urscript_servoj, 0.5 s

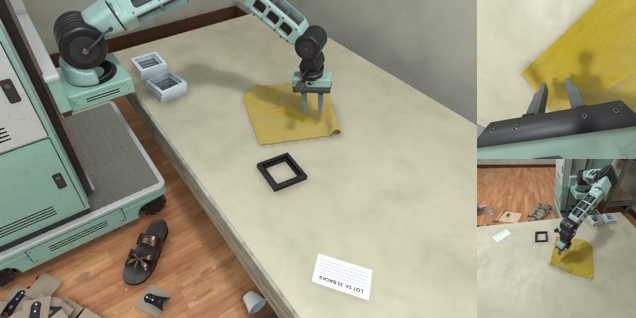R joints 5 68 -47 73 -127 -51 79, 788 -454 73, 11 -12 -99, -65 74 -16, 36. Torso joints 224. Camera 101 -1101 781, 37 59 -72, 85 -53 0
servoj([0.0893, 1.1789, -0.8194, 1.2782, -2.2139, -0.8935, 1.3760])
rq_move(172)
set_torso([0.224])

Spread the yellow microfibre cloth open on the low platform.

servoj([0.1574, 1.2206, -0.8180, 1.1216, -2.2771, -1.1193, 1.4489])
